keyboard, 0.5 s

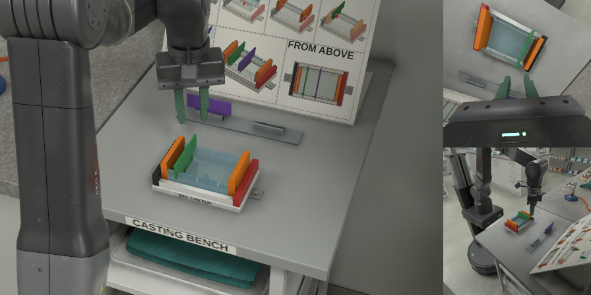R -60 716 922, 0 100 0, -99 0 -14, 28. Camera 815, -1 65 76, 100 1 0

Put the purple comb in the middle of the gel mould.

> d8 w36 q20
